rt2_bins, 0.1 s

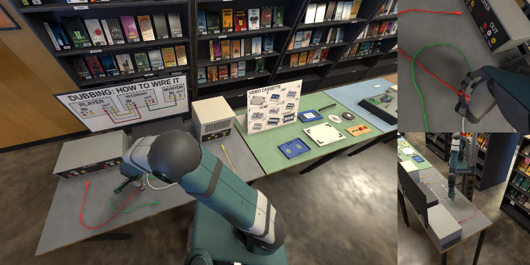R 183 495 25, -33 -31 -89, 54 72 -44, 0, tips 18 34 106, 23 54 108, 6 45 63. Base. Head 6 52. Camera 15 181 750, 61 6 -79, 10 -100 0

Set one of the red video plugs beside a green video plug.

0 124 124 127 123 130 122 254 128 128 128 128 128 128 128 128 128 128 128 128 128 128
